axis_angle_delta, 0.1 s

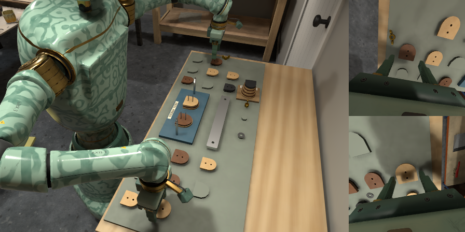R 468 -380 33, 1 0 -100, -1 -100 0, 63. L 469 379 69, 1 0 -100, 0 -100 0, 65. Base. Camera 613 -673 686, -22 68 -70, 95 31 0

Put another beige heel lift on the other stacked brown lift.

right position: 0.0 0.0 -0.1
left position: 0.0 0.0 -0.1
base: 0.0 0.0 0.0
